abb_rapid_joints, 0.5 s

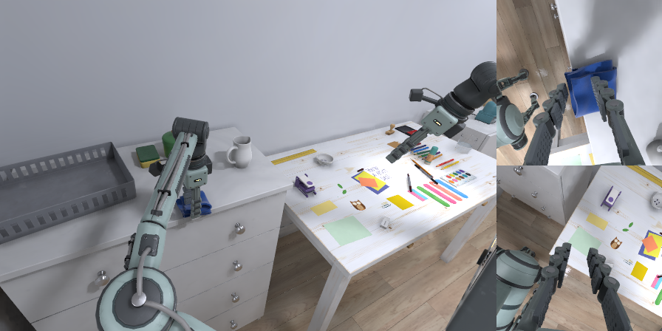R joints 150 60 -104 110 -61 96 -147, 450 -237 186, 39 13 -91, 32 -95 0, 28. L joints 116 44 -99 78 101 -96 -56, 639 278 37, 15 0 -99, 99 1 15, 39. Torso joints 279. Camera 113 425 542, 71 -42 -57, -47 -88 6
T_ROB_R: MoveAbsJ [150.5,60.5,-103.6,110.0,-61.5,96.1,-146.6], vmax, fine, tool0;
T_ROB_R: g_MoveTo 28.4;
T_ROB_L: MoveAbsJ [115.9,44.2,-99.4,77.7,101.4,-95.5,-56.3], vmax, fine, tool0;
T_ROB_L: g_MoveTo 39.5;
Set_torso [278.6];

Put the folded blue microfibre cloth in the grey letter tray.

T_ROB_L: MoveAbsJ [117.9,47.2,-98.2,83.0,99.9,-94.3,-54.3], vmax, fine, tool0;
T_ROB_L: g_MoveTo 52.1;
